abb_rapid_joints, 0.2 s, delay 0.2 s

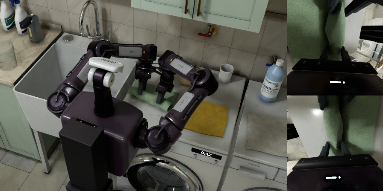R joints 119 20 -121 89 -65 40 73, 490 -75 45, -19 15 -97, 98 -5 -20, 36. L joints 116 -6 -143 60 -66 79 56, 498 34 46, -51 -11 -85, -86 3 51, 36. Torso joints 616. Base. Camera -737 -508 1361, 65 28 -70, 41 -91 1
T_ROB_R: MoveAbsJ [118.7,20.5,-121.4,89.4,-65.2,40.0,72.5], vmax, fine, tool0;
T_ROB_R: g_MoveTo 36.2;
T_ROB_L: MoveAbsJ [115.9,-6.0,-143.0,60.2,-65.9,79.2,56.4], vmax, fine, tool0;
T_ROB_L: g_MoveTo 36.4;
Set_torso [615.9];
Set_base [0.0,0.0,0.0];

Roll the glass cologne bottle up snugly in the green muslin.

T_ROB_R: MoveAbsJ [115.7,10.3,-128.6,72.9,-71.7,59.4,61.0], vmax, fine, tool0;
T_ROB_R: g_MoveTo 34.2;
T_ROB_L: MoveAbsJ [116.0,-6.0,-143.1,60.3,-65.7,79.5,56.2], vmax, fine, tool0;
T_ROB_L: g_MoveTo 30.4;
Set_base [-0.1,0.2,0.0];
